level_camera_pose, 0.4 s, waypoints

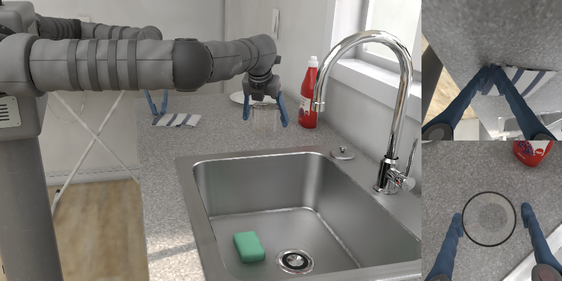R 167 407 1150, 19 87 45, 91 2 -42, 109. L -178 443 1320, 13 92 -38, 99 -15 -2, 11. Camera 1373, 0 39 92, 100 0 0
R542602537519587545591502458109 L455611580513592462599485498011

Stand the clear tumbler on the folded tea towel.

R542602537519587545591502458065 L456611580513592462599485498011
